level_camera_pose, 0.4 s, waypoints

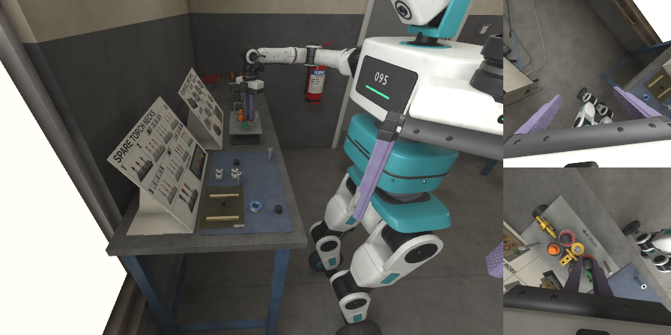R -7 429 1006, 0 100 0, 70 0 -71, 22. L 205 219 173, 0 100 0, -84 0 55, 128. Base. Camera 542, 0 59 81, 100 -1 0
R498607502500600500570500429022 L551555293500600500416500555128 B500500500

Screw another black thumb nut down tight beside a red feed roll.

R498607502500600500570500429037 L551555293500600500417500555128
